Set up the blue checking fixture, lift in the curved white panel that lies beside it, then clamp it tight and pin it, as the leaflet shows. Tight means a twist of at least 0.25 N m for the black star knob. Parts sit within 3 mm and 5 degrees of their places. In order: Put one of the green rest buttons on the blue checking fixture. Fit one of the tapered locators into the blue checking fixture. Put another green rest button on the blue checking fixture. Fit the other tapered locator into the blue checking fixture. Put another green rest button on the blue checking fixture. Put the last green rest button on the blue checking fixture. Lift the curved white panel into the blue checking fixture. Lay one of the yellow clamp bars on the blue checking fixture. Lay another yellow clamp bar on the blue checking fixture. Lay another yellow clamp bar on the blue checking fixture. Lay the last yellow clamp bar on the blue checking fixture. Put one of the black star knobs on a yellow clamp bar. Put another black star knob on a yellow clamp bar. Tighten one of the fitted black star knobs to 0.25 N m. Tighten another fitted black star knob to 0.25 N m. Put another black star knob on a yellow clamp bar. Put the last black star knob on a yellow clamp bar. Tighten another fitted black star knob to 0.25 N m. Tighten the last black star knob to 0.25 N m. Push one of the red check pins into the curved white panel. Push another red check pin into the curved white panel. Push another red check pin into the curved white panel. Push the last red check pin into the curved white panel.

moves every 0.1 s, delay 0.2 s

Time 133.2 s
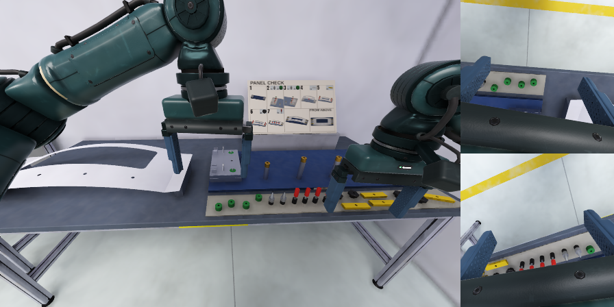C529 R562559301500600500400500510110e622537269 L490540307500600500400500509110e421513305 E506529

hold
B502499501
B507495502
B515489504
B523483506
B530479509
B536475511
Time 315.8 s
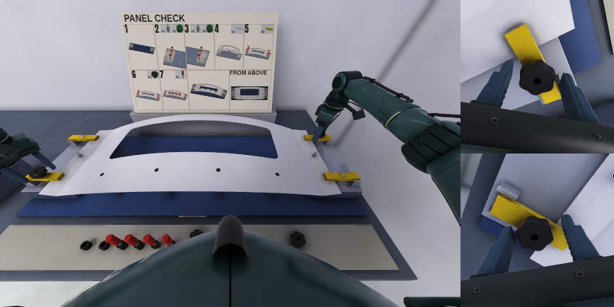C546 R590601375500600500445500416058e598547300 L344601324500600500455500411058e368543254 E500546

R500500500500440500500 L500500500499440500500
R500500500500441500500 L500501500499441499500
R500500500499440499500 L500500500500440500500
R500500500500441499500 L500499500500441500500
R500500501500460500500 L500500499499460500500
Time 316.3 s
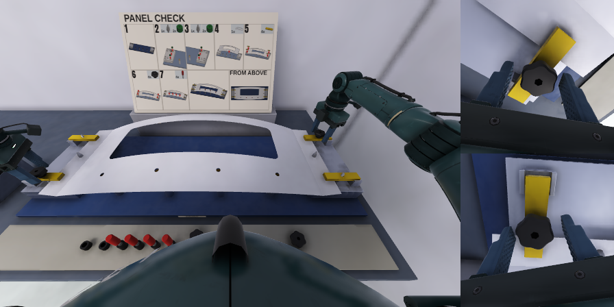C546 R590601375500600500549500413058e598546300 L344601324500600500559500419058e367542253 E500546

R501500500500483500460 L500500500500483500460
R499500500500496500460 L500500500500497500460
R500500500500500500460 L500500500500500500460
R500500500500501500460 L500500500500500500460
R500500500500501500461 L500500501500500500463
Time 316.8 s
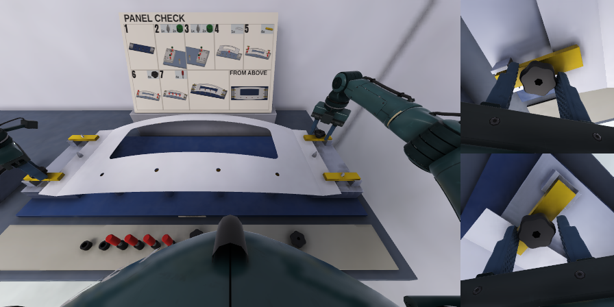C546 R590601375500600500577500437040e598547300 L344601324500600500584500445037e367543254 E500546

hold
L499500501501501500500
R500500500500506500500 L499500501501506500500
R500500500500513500500e501495500 L499500501500513500500
R500500500500518500500 L499500501501517500500
R500500500500519500500 L499500501501518500500
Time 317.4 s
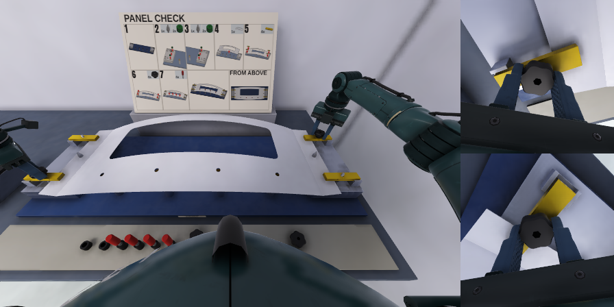C546 R590601375500600500575500434035e598547300 L344601324500600500582500443035e367543253 E500546

R501500500500519500500 L500500501501518500500
R501500500500519500500 L500500501501519500500
R501500499500530500500 L500500501501529500500
R501500499500545500500 L500500501501542500500e500498499
R501500499501553500500 L500500501501550500500
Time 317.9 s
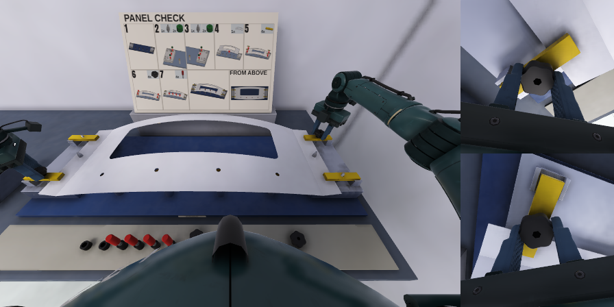C546 R590601375500600500549500413035e598546300 L344601324500600500560500420035e367543253 E500546

R501500499501555500500 L500500501502552500500
R501500498501556500500 L500500500502553500500
R501500497501557500500 L500500500502553500500
R501500497501557500500 L500500500502553499500
R501500496501556500500e505501497 L500500500502553499500
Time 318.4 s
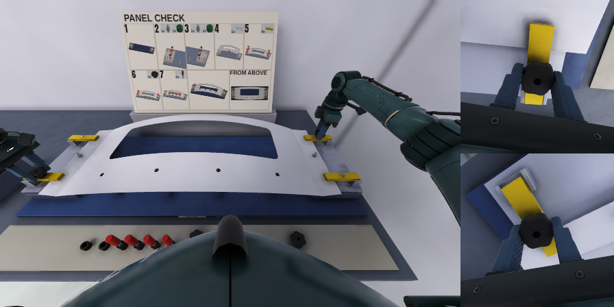C546 R590601375500600499462500408035e597547300 L344601324500600499479499402035e367543253 E500546

R500500496501556500500e505500498 L500500500502553499500
R500500495500556500500 L500500500502553499500e499496499
R499500495500556500500 L500500500502553499500
R499500495500556500500 L499500500502552499500
R498500495500555500500 L499500500502552498500
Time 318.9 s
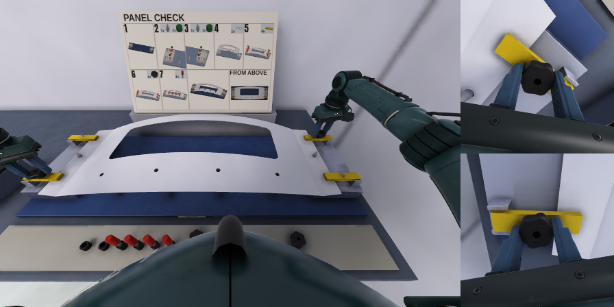C546 R590601376500600500400500494035e596547300 L344601324499600499404499471035e367542253 E500546

R498500495500555500500 L499500500502552498500
R497500495500555501500 L499500500501552498500
R496500495500555501500e504502497 L499500500501552499500
R496500495500555501500e504501498 L499500500501552499500
R496500496500555501500 L499500500501552499500
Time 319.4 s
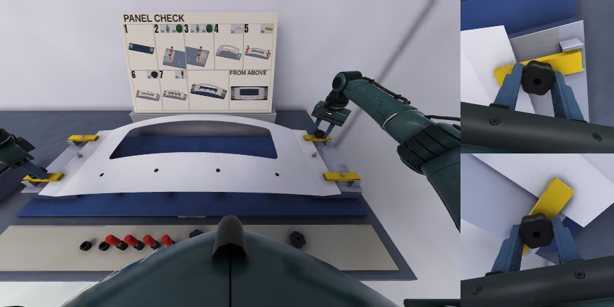C546 R591601376501600500442500582035e596549300 L344601324499600499421500561035e367542253 E500546

R495500496500547501500 L498500500501545499500
R495500497500537501500 L498500500501537499500
R495500498501532501500 L498500500501532499500
R495500498501531501500 L498500500501531499500
R495500498501531501500 L498500501501531499500e500497500
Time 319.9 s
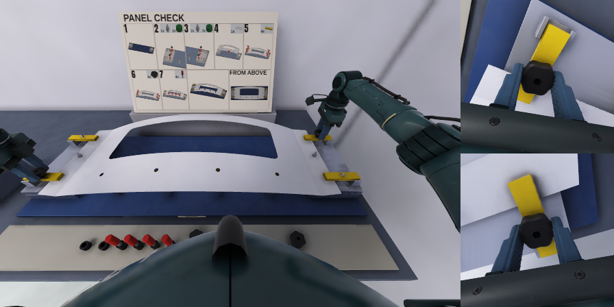C546 R591601375501600499522500598035e596549300 L344601324499600500489500599035e367542253 E500546

R495500498501530501500 L498500501501531499500
R496500499501521501500 L498500501501522499500
hold
hold
R499499500500500500500 L499501500500500500500
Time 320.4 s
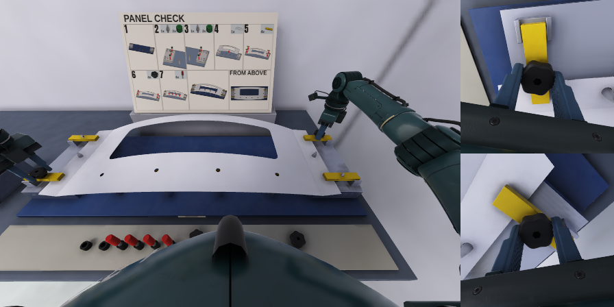C546 R591601375501600499562500578035e596550300 L344601324500600500533500594035e367542253 E500546

hold
hold
hold
R500500500 L500500500
hold
hold
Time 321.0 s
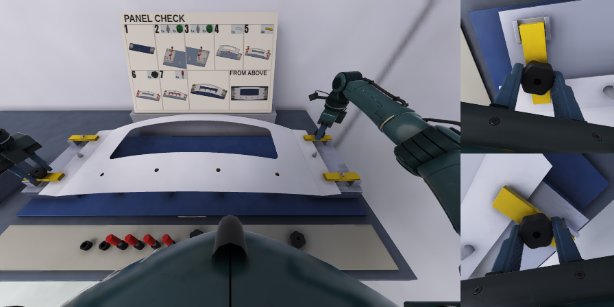C546 R591601375501600499562500578035e596550301 L344601324500600500534500594035e367542253 E500546

hold
hold
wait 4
R498500500500500500514 L499500500500500500514
R496498499501500501500 L498498501501499499500
R496491499 L498490500
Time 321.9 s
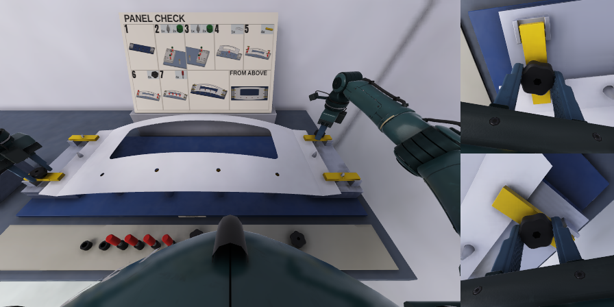C546 R591601375501600499562500578035e596550301 L344601324500600500534500594040e367542253 E500546

R495481498500499501500 L502481499
R493470493500496501500 L510474497
R490460486501492500500 L521473496
R488469477501485500500 L534480493
R489491472500478500500 L548489496
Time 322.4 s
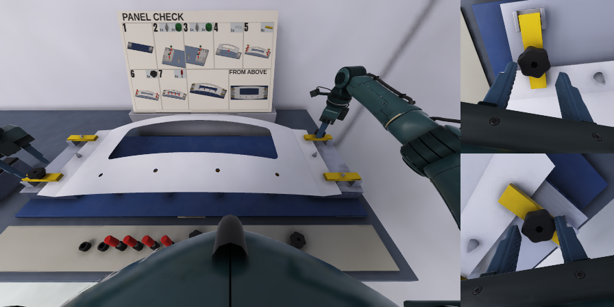C546 R590595373500600500560500580049e598549299 L347592324500600500533500594049e367541252 E500546

R487503464499471500500 L558495496
R482503454499466500500e530506471 L561495494
R479503448499463500500 L563495493
R478505447499461500500 L564495494
R478506447499461501500 L564495494
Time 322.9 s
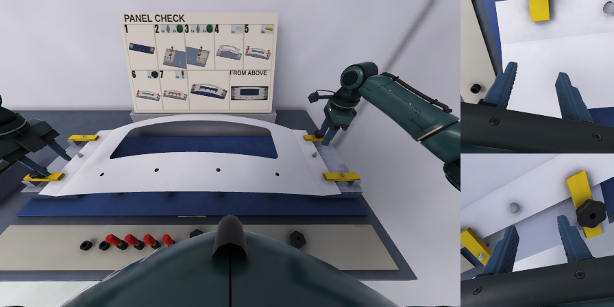C546 R581590352501600501509499600049e614551286 L378587321500600501533499594049e366539248 E500546

R479505447499461501500 L563496494
R479504447499461500500 L563495494e506503524
R478505447499461500500 L564495494e509502530
R478505448499462500500 L563495494e511504533
R480505451499464500500 L563495494e515507538
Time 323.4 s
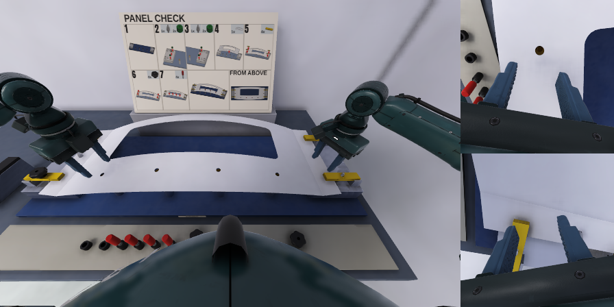C546 R572593327500600502448499585049e622551274 L408584319500600501533499595049e368541254 E500546

R485504462499472501500 L563495494e519506542
R490504475499482501500 L563495494
R495503488499491500500 L563495494
R498501496499497500500 L564494494
L563495494e540492545
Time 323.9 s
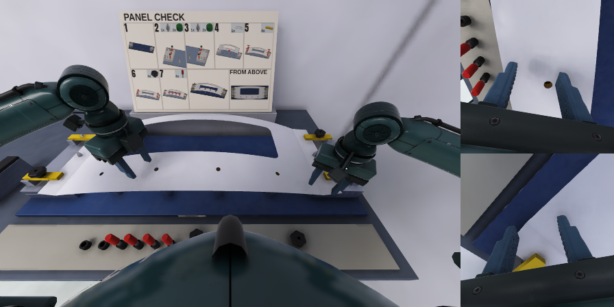C546 R564594307500600501413499550049e627550266 L444581315500600501533499595049e380543280 E500546

L563495494e546488543
L562495494e550490539
Re500499500 L559496494499501500500e550488533
L552496495e545483526
L542499496500500499500e537488517
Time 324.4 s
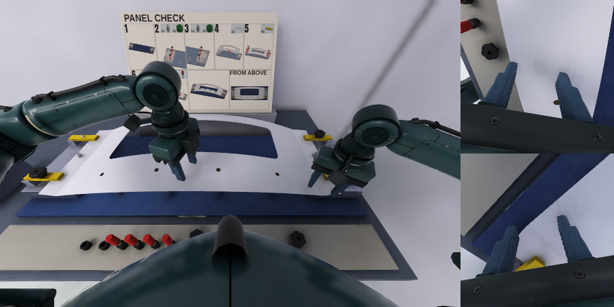C546 R564595307499600500413499550049e627550266 L477579312500600500533500594049e405539302 E500546

L529505497e524496510
L518510498e516504506
L509507500
L503503500
hold
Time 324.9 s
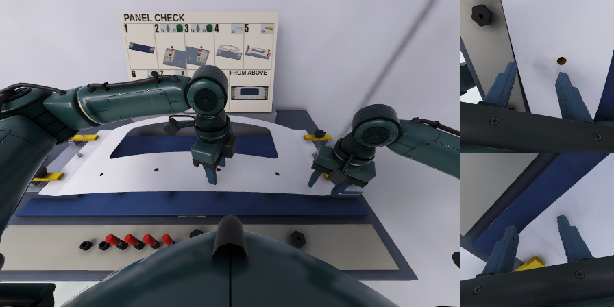C546 R564594307499600501413499550049e627550266 L491581311501600500533499594049e417537308 E500546

hold
B499501500
B492505500
B480513500
B467521500
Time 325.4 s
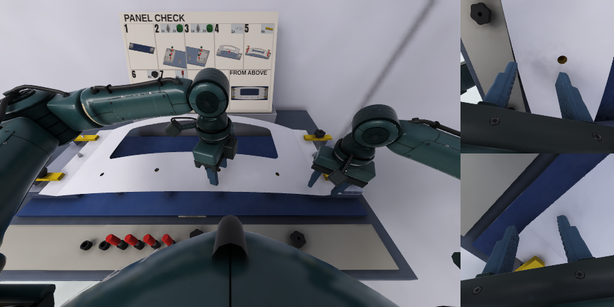C546 R564595307499600500413499550049e627550266 L491581311501600500533499594049e417537308 E500546

B458527500
B455529500
B459526500
B468520500
B481512500
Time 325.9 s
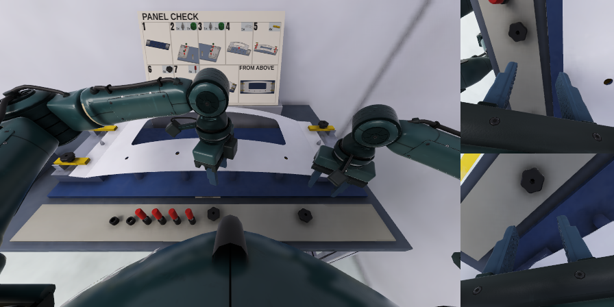C546 R564594307499600501413499550049e628550269 L491581311501600501533499594049e419537310 E500546

hold
hold
hold
hold
hold
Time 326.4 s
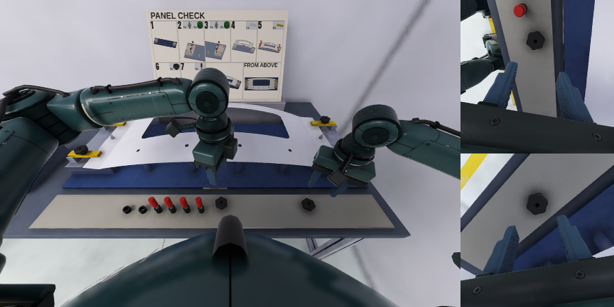C546 R564595307499600500413499550049e627550266 L491581311501600500533499594049e417537308 E500546

hold
R500500500
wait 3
R500509500 L500511500
R500520500 L500524499
R500535501 L500541499
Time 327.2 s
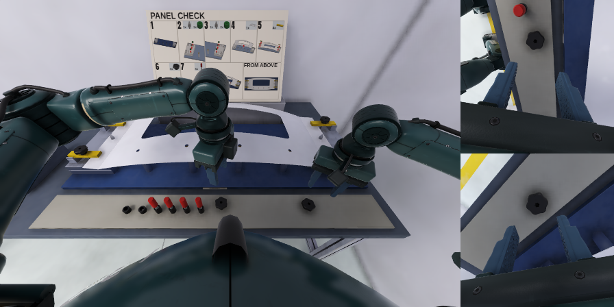C546 R564594307499600500413499550049e627550266 L491581311501600501533499594049e417537308 E500546

R500545501500500499500 L499552499500500501500
R500541500 L499547498
R500527500 L500531499
R500513500500500500500 L500516499500500500500
L500505500
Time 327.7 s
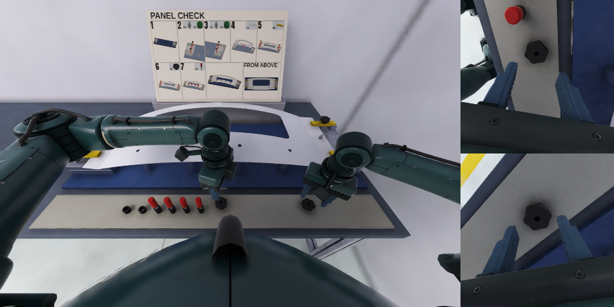C546 R564613307500600500413500550049e626557265 L491603310500600500533500594049e417549307 E500546

hold
hold
R501507501500498500500 L500505500500494500500
R502514502500497500500 L500511500500488500500
R502517501500498500500 L500519499499481500500
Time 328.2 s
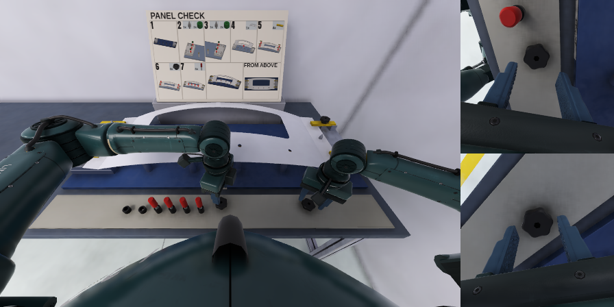C546 R564615307500600500413500550049e626557265 L491605310500600500533500594049e417550307 E500546

R502515501 L501523500500475500500
R501509501500499500500 L500525500500475500500
R500503500 L500523500500480500500e500512497
L500521499500488500500e499510497
R500500500500500500460 L500517500500496500460e500507498
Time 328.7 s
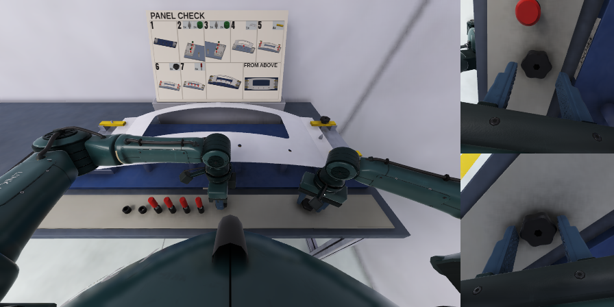C546 R564622308500600500412500547049e625559264 L491615310500600500499500600049e417556305 E500546

R500500500500500500460 L500510500500500499460
R500501500500500500460 L500504500500501500460
R500500500500500500461 L500500500500500500463
hold
hold
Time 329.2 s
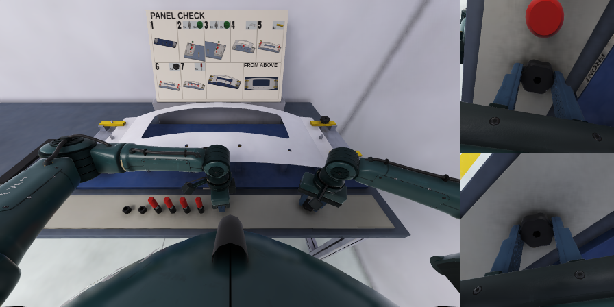C546 R564622308500600500412500547036e625559264 L491622310500600500489500599035e417559305 E500546

hold
hold
R502491500 L500490500
R505482501500499500500 L500476500
R512479502500491500500 L500457500
R519481504500482500500 L500444500
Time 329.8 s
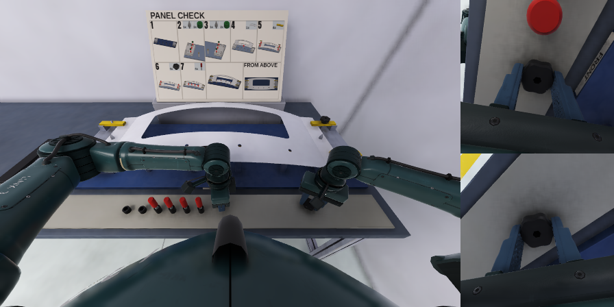C546 R565620308500600500412500547035e625559264 L491619310500600500488500599035e417559304 E500546

R528485505500475500500 L500439499
R535487506500470499500 L499442500
R541488507500466499500 L496452503500497500500
R544488508500463499500 L492464507500493500500e495477500
R545488509500461499500 L488479510500484500500
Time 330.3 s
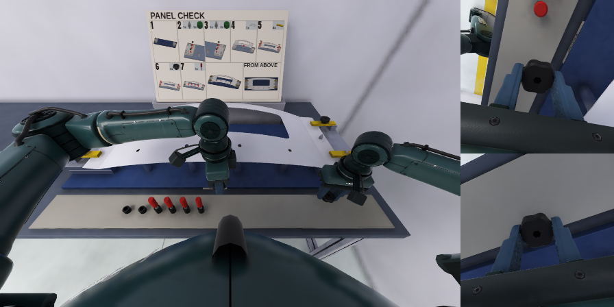C546 R581610311500600500400500501035e631549255 L491589311501600500487500599035e416544307 E500546

R546487509500461499500 L486488511500477500500
R546487508500461499500 L483494514500472500500
R546488508500461499500 L480496517500469500500
R545488508500461499500 L476498520500465500500
R546488508500461499500 L473498523500461500500
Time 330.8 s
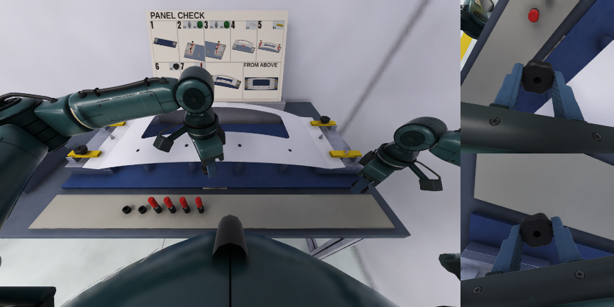C546 R602604315500600500419500442035e633543248 L484582316501600500453500588035e411539306 E500546

R545488508500461499500 L472498523500460500500
R547487508500460499500 L471497523500459500500
R546487507499461499500 L471497523500459500500
R545488508500461499500 L472497524500460500500e486496491
R545489508500461499500 L472498524500460500500e488495492
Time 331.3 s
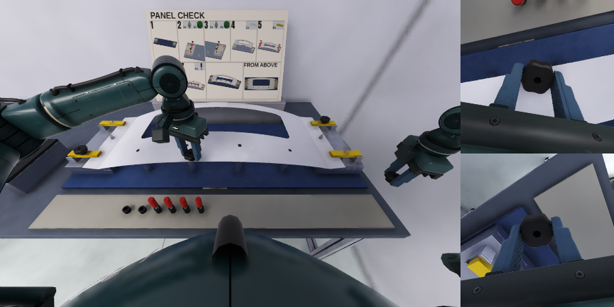C546 R629597320500600500483500401035e634540245 L468580329501600501404501528035e400539300 E500546

R544488508500462499500 L472498523500460500500e490496493
R538490506500466499500 L472497523500459500500e490498493
R530492505500472499500e498501512 L472496523500459500500e493498495
R523496504500476499500e498500511 L472497522500460500500e495498496
R518499504500480499500 L472498523500460500500e496499497
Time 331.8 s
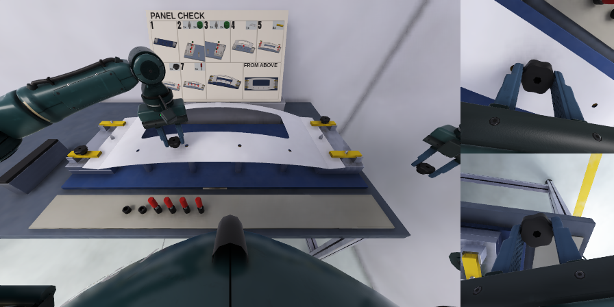C546 R650592324499600501544501410035e633542251 L453579341500600501411501455035e395537296 E500546

R515505503500487499500 L472498523500459500500e497498498
R512509502500493499500 L472497523500459500500e498497498
R507507501 L472497523500460500500
L471497523500459500500
L471497523500459500500
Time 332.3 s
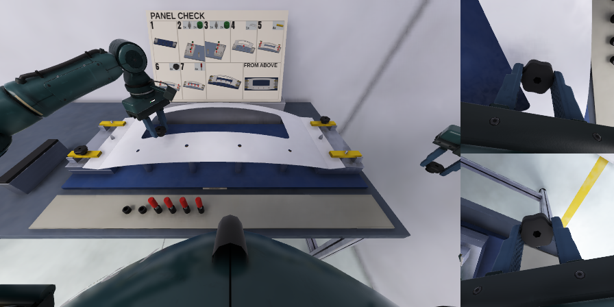C546 R657594326500600500563500422035e632543254 L438578353500600500465500406035e393536295 E500546

L472497523500460500500
L473497524500460501500
L473497523500460501500e508493505
L475498521501463500500
L477498519501466500500
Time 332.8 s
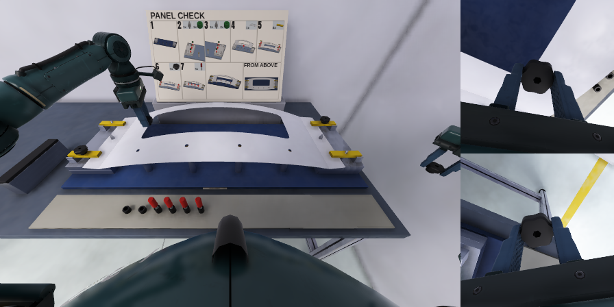C546 R657594326500600501562500422035e632543254 L424576364500600500531500405035e396536296 E500546

L481501515500470500500
L485503512500475500500
L487511511500480501500
L488518510500485501500
L493523507500492500500
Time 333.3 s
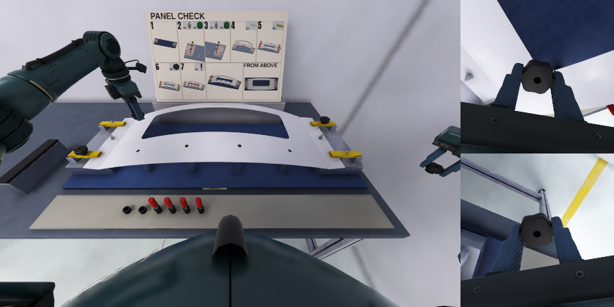C546 R657594326500600501562500422035e632543254 L413577373500600500577500436035e400534300 E500546

L497523503
L500514501
L500505500
hold
hold
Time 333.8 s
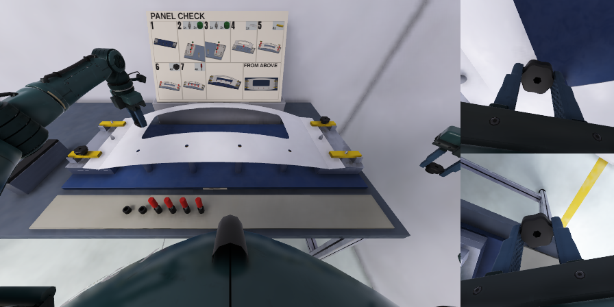C546 R657594326500600501562500422035e632543254 L411587375500600500583500444035e403539301 E500546

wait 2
B502503500
B504508500
L499501500 B507513500
B509519500
B511524500
B514528500
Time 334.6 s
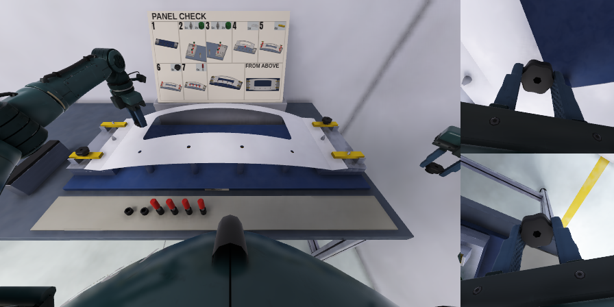C546 R657594326500600501562500422035e631543255 L411587375500600500583500444035e401539302 E500546

B516531501
B517534501
B517536500
B518537500
B518538500
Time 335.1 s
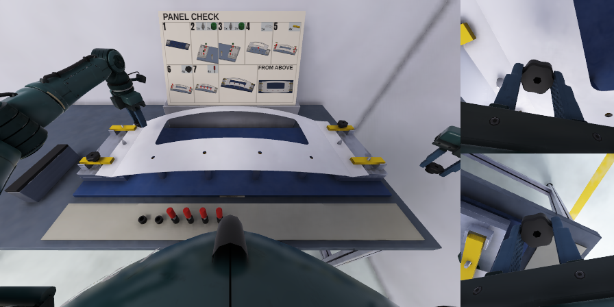C546 R657594326500600501562500422035e630543255 L411587375500600500583500444035e400539302 E500546

B518536501
B517535500
B516532500
B514529500
B512525501
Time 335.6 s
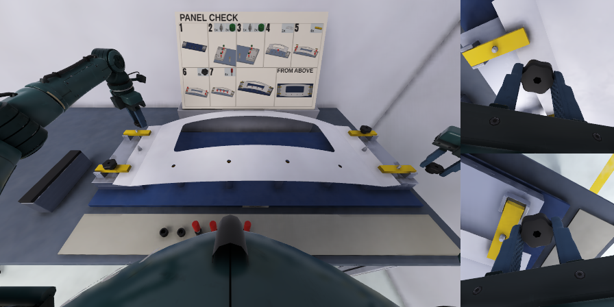C546 R657594326500600501562500422035e632543254 L411587375500600500583500444035e403539301 E500546

B510521500
B508515500
B505509500
B502504500
hold
